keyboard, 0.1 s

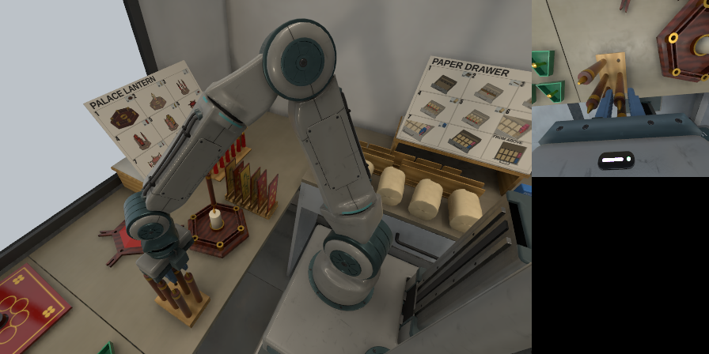R -205 578 266, 0 100 0, 49 0 87, 26. Base. Camera 1525, 1 70 72, 100 -1 0

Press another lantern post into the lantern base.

> f1
